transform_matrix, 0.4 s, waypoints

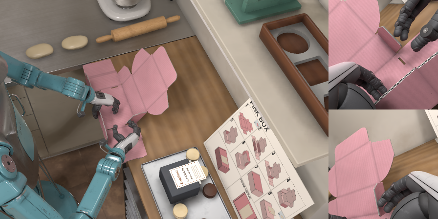R 479 -37 970, 5 95 -31, 100 -7 -5, 42, tips 15 18 125, 21 75 125, 4 75 125. L 440 68 927, 0 -1 -100, -100 0 0, 61, tips 15 -7 124, 20 -83 125, 4 -83 125. Base. Camera 242 -851 2353, 25 50 -83, 93 -37 6
right matrix: 0.067 0.996 0.052 0.479 0.311 -0.070 0.948 -0.037 0.948 -0.047 -0.314 0.970; gripper: 0.042; thumb: 0.015 0.018 0.125; index: 0.021 0.075 0.125; middle: 0.004 0.075 0.125
left matrix: -0.001 -1.000 -0.001 0.440 -1.000 0.001 -0.005 0.068 0.005 0.001 -1.000 0.927; gripper: 0.061; thumb: 0.015 -0.007 0.124; index: 0.020 -0.083 0.125; middle: 0.004 -0.083 0.125
base: 0.000 0.000 0.000

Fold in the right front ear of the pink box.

right matrix: 0.079 0.995 0.056 0.465 0.305 -0.078 0.949 -0.074 0.949 -0.058 -0.310 0.970; gripper: 0.028; thumb: 0.015 0.025 0.125; index: 0.021 0.067 0.125; middle: 0.004 0.068 0.125
left matrix: -0.003 -1.000 -0.021 0.439 -1.000 0.003 -0.001 0.068 0.001 0.021 -1.000 0.920; gripper: 0.058; thumb: 0.015 -0.009 0.125; index: 0.021 -0.082 0.125; middle: 0.004 -0.082 0.125
base: 0.001 0.000 0.000
